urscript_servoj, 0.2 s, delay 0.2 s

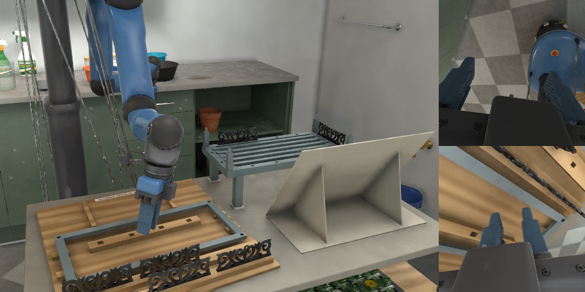R joints 93 26 79 -14 -100 -57, -1 -739 965, -25 -7 -97, -60 -77 21, 28. L joints 35 -11 115 -14 -108 -18, 268 409 900, -21 14 -97, 34 -92 -21, 94. Torso joints 777. Base. Camera -185 -1562 1492, 37 85 -37, 92 -39 2
servoj([1.6228, 0.4569, 1.3833, -0.2490, -1.7520, -1.0031]) # right
rq_move(180) # right
servoj([0.6035, -0.1959, 2.0008, -0.2502, -1.8850, -0.3054]) # left
rq_move(0) # left
set_torso([0.777])
set_base([0.000, 0.000, 0.0000])

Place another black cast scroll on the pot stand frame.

servoj([1.6686, 0.6241, 1.0367, -0.4299, -1.5775, -1.4769]) # right
set_base([0.000, 0.000, -0.0003])
